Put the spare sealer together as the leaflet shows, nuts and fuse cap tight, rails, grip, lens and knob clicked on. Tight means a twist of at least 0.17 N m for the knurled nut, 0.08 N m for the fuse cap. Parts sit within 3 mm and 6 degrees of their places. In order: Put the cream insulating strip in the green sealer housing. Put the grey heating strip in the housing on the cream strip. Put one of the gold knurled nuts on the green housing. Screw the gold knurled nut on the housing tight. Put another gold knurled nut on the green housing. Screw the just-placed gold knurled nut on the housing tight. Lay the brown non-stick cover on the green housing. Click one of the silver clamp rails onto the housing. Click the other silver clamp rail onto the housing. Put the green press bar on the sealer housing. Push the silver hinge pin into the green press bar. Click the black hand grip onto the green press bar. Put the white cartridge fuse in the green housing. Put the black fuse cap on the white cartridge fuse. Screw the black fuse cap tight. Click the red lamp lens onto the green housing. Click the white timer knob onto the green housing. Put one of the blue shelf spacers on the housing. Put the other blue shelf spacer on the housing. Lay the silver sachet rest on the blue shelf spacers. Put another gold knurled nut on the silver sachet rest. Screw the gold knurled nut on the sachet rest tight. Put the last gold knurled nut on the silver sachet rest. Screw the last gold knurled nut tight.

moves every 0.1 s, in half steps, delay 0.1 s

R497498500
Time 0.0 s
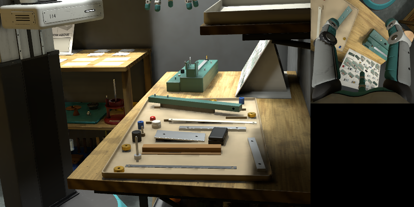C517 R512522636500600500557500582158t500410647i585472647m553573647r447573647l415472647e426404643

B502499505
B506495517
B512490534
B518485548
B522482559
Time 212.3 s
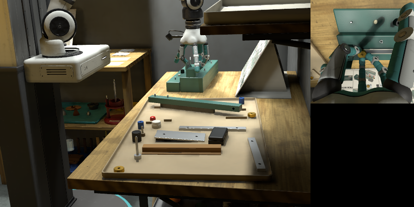C517 R532583664500600500595500531017t500483646i606466635m510513646r490514646l394466635e455456646

Ri494502504l506502504
R497498499500506500500i494502504l506502504
R497498499500516500500i495502503
R497496499500516500500i494502504m486484487l505502503
hold
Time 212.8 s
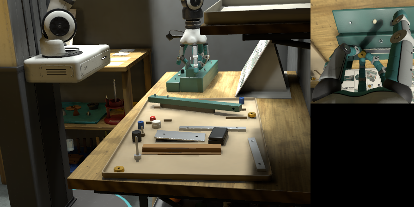C517 R532583664500600500597500525017t500483646i598468641m511513646r490514646l402468641e455456646

hold
R497498499500512500500m484484487r511483488l503501501
R497498499500520500500
R497496499500516500500i500500499m484485487r510482488l503501501
Rm483485487l504501502
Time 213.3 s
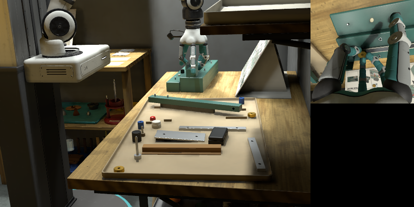C517 R532583664500600500599500514018t500483646i594470644m512512647r492515646l408470644e455456646

hold
Ri497501501m482485486r508481488
hold
R497498499502512499500
R497498499502520499500t501521487i498501501m481486486
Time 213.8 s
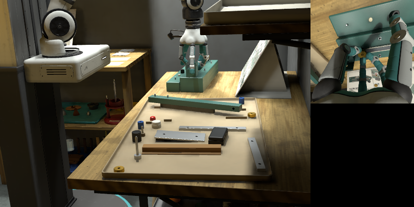C517 R532583664500600500599500513018t500483646i591471644m512512647r492515646l411471645e455456646

R498498501500516500500
hold
hold
R497498499500512500500
R497498499500520500500t501521487m480487486r508481488
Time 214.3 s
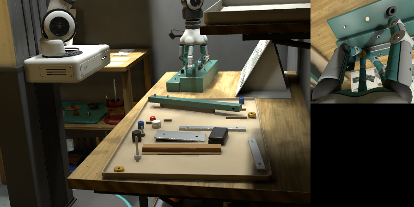C517 R532583664500600500600500502018t500483646i590471645m512512647r492515646l411471645e455456646

R497498499500514500500
R497498499500506500500
Rt501521487m479487486r507480488
Rt501521487
R497498499500504500500t501521487
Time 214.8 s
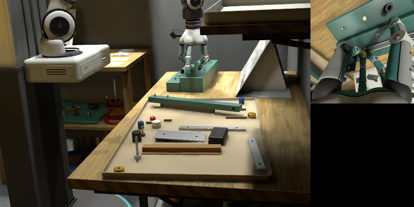C517 R532583664500600500600500495018t500483646i590471645m512513647r491515646l411471645e455456646

R497498499500512500500t502521487
R497498499500520500500t502521487
R497498499500516500500t502521487
Rt502521487m479487486
Rt502521487r507480488
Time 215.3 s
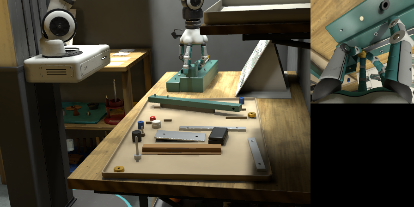C517 R532583664500600500599500485018t500483646i590471645m511513647r491515646l411471645e455456646

Rt502521487
Rt502521487
Rt502521487
Rt502521487m478487485
Rt502521487r506480488
Rt502521487
Rt502521487
Rt502521487
Rt502521487
R497498499500508500500t502521487
R497498499500518500500t502521487r506479488
R497498499500520500500t502521487
R497498499t502521487m485484487
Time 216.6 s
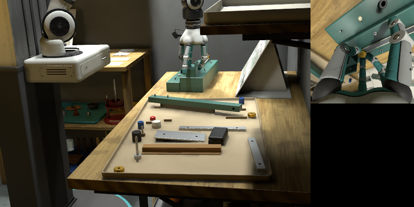C517 R532583664500600500598500478018t500483646i590471645m504517646r491514646l411471645e455456646

Rt502521487m489482487r505479488
Rt502521487
Rt502521487m489481487
R498498501502508499500t502521486m489481487r504479488
R498498501502518499500t502521486m490481487
R498498501500520500500t502522486
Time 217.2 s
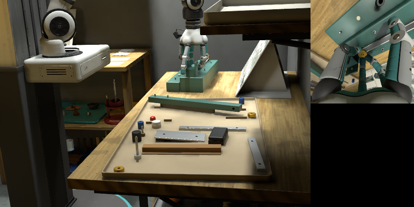C517 R532583664500600500596500473018t500483646i590471645m506516646r492514646l411471645e455456646

Rt502522486m490481487r503479488
Rt502522486
Rt502522486m490481487
Rt502522486m491481487r502478488
Rt501512494m495490494r503490495
Rt500501500m499500500r501500500
Rt500499500m500501500r500501500
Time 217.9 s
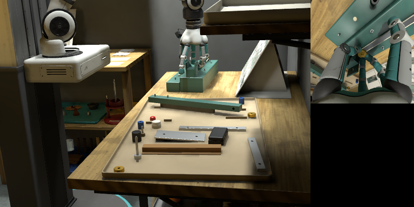C517 R532583664500600500594500466018t500482646i590471645m507515646r492514646l411471645e455456646

Rr499500500
Rt500499499m501500499r499500499
Rm501500499r498500499
Rt500495499i502499499m504503499r496503499l498499499
Rt500496500i511496494m506504500r495503500l488496493
R497498499i516495491m506503501r495503501l482494489
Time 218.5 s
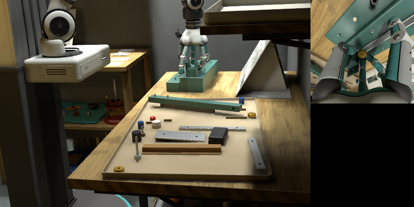C517 R532583664500600500594500466026t500478646i590471644m509518646r489518646l410471645e455456646

Ri515495490m504501501r498501501l482494488
Ri512496491l488496491
Ri509497493l492498493
Rl495498496
Ri504499497
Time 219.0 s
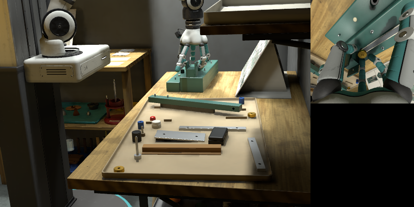C517 R532583664500600500594500466032t500476646i610464632m514520646r486519646l390464631e455456646

hold
R497490499
R497474499
R497462499
R497460499i501499499
R497472499
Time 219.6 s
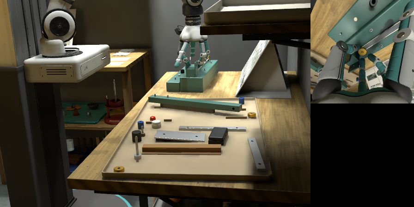C517 R532579664500600500594500466032t500476646i612464630m514520646r486519646l388463630e453455645

R499486498
hold
hold
hold
R501478514500494500500
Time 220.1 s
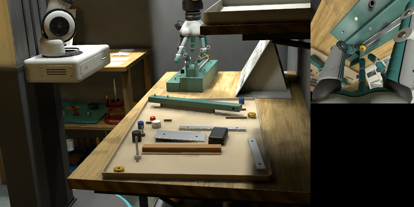C517 R532575664500600500594500466032t500476646i613463629m514520646r486519646l388463630e451454645

R509462535500486500500
R520470567500472500500
R528490599500460500500
R533502614500454500500
R535506617502452499500
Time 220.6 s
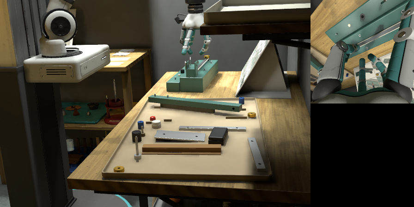C517 R537570678500600499599500485032t500476646i613463629m514520646r486519646l388463630e454456650

R535506617502452499500
R534506615502452499500
R533510614502454499500
R530514604502458499500
R521524576501468497500
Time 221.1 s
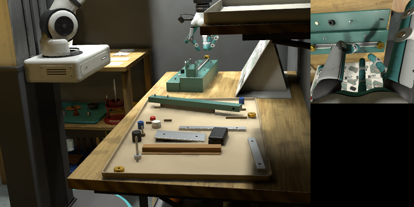C517 R547573711499600499595501530032t500476646i613463629m514520646r486519646l388463630e466469665

R512530542501482497500
R504518516502492499500
R499504503502498499500
hold
hold
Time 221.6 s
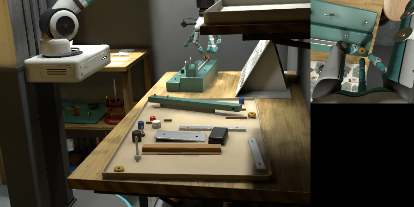C517 R551578722500600500589500546032t500476646i613463629m514520646r486519646l388463630e470477672

R499508496
R499518496
R499522498
R499520498
R497512499
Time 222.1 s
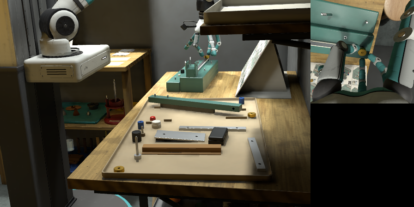C517 R551582722500600500589500545032t500476646i613463629m514520646r486519646l388463630e471479672

hold
hold
hold
Rt500503500m498497500r502497500
Rt500504500m498496500r503496500
Rt500504500m497496500
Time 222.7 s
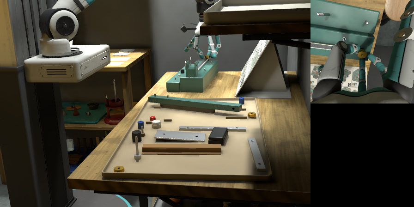C517 R551583722500600500589500545028t500478646i613463629m513518647r487518647l388463630e471479673

Rt500505500m497496500r503496500
Rt500504500m497496500r503496500
Rt500505500m497496500r500499500
Rt500501499m499499499r501498499
Rt500509495i498501502m495493495r506492495l502501501
Rt500517489i495502504m491487490r511486490l505502504
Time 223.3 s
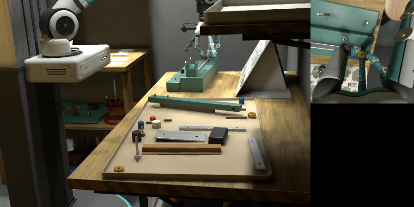C517 R551583722500600500589500545022t500481647i613463629m510515647r489516647l388463630e471479673

Ri493502506m491488492r510486491l506502505
Rt500516491i494502505l506502505
R499496496500506500500i494502505m492488493l506502505
R499496498500516500500i494502505l506502505
R497496499500518500500i494502504l506502504
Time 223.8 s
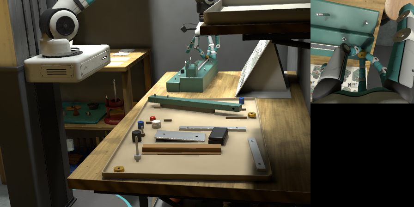C517 R551584722500600500591500542019t500483646i605466636m510514646r490515647l396466636e472479673

Ri494502504l506502504
Rm491489492r508486492l506502504
Ri494502503l507502504
Ri495502503m490490492l507502504
hold
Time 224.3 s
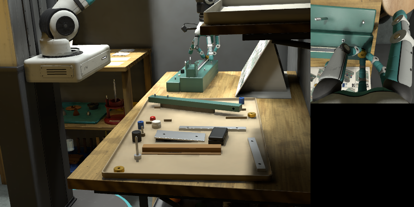C517 R551584722500600500593500536018t500483646i598468641m511513646r490515647l404469642e471479673

Ri495502503r507486491l504502502
hold
Rt500517490i497501501m489488491r508484490l502501501
Rt500519488m488487490r510483489
Rt500521486i499500500m487485488r511481487
Ri499500500l501500500
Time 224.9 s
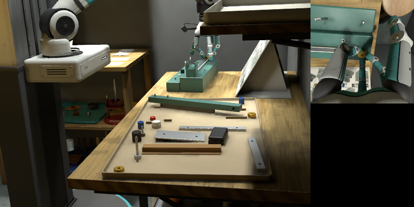C517 R551584722500600500593500537018t500483646i590471645m510513646r490515647l410471645e471479673

R497494499500502500500
R497494499500512500500t500521487
R497496499502520499500
R497494499502514499500
hold
Rm485486488
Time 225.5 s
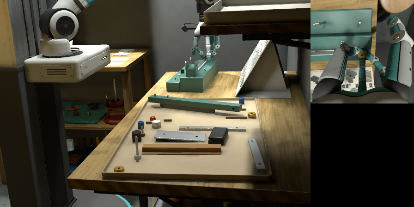C517 R551584722500600500596500528018t500484645i589471645m511513646r490515647l411471645e471479673

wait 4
R499494498
Rm484487488
hold
hold
R497494499500512500500
R497494499500522500500
hold
R499494498500506500500
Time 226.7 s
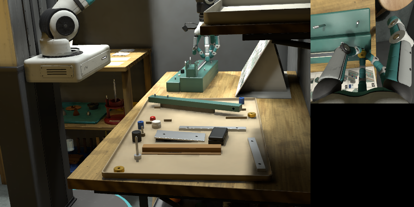C517 R551583722500600500598500519018t500484646i589471645m511512646r491515646l411471645e471479673

Rm483488488r510480487
hold
hold
R499494498499510498500
R499494498499520498500
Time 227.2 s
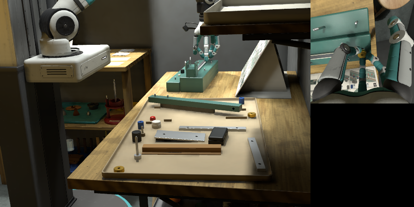C517 R551583722500600500599500515017t500484646i589471645m511512646r491515646l411471645e471479673

R499494498500516500500m482489488r509480487
hold
hold
R499494498502512499500m480490488r508479487
R499494498502522499500
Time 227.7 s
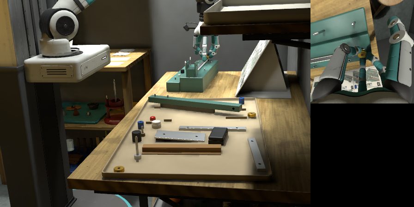C517 R551583722500600500600500508017t500484646i589471645m511512646r491515646l411471645e472480673

R499494498500516500500
hold
Rt501520487
hold
R499494498499504498500
R499494498499514498500
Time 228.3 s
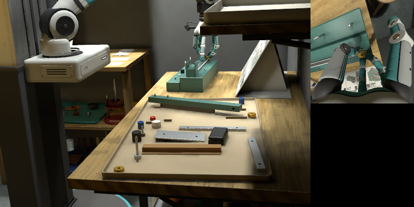C517 R551583722500600500600500499018t500483646i589471645m511512646r491515646l411471645e472480673

R499494498500522500500t501520487m479491487r508478486
R499494498502516499500t501520487
Rt501520487
Rt502520487
Rt502520487m478491487
R499494498500504500500t502520487
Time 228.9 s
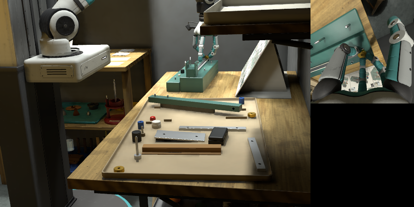C517 R551583722500600500599500490018t500483646i589471645m511512646r491515646l411471645e471479673

R499494498500514500500t502520488
R499494496500522500500t502520487
R499494496500516500500t502520487
Rt502520487
R499496498499504498500t502520487m477492487r507477485
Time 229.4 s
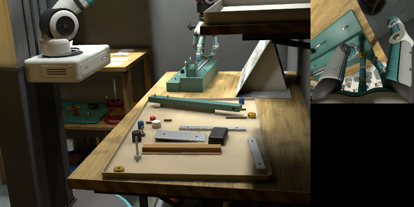C517 R551583722500600500598500480018t500483646i589471645m511512646r491515646l411471645e472479673

Rt502520487
Rt502520487
R499494496500504500500t502520487
R499494496500514500500t502520487
R499496496500522500500t502520487
R499496496500516500500t502520487
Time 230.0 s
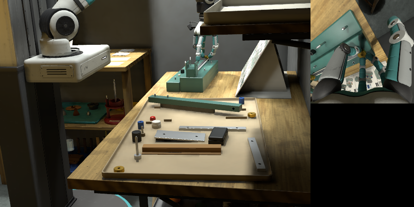C517 R551583722500600500597500476018t500483646i589471645m511512646r491514646l411471645e471479673

Rt502520487
Rt502520487m477493487
Rt502520487r508476485
Rt502516491m485492491r507482489
Rt501506497m501495498r503494497
